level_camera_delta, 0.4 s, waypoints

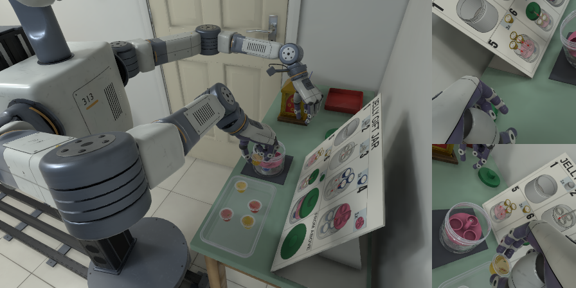R 77 470 535, 2 100 0, 97 -2 25, 31, tips 15 24 124, 24 69 125, 6 70 126, -10 41 63, -22 40 57. L 268 517 779, 0 100 0, -50 0 87, 13, tips 15 -27 124, 15 -66 126, 6 -43 74, -10 -40 66, -21 -39 60. Base. Camera 602, -5 61 79, 100 8 0

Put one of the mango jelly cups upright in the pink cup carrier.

R541501553500501500498t500501500i500500500m500499499r500500501l500500500 L499500499500498500501t500500500i500500500m500500500r500500500l500500500 B500500500
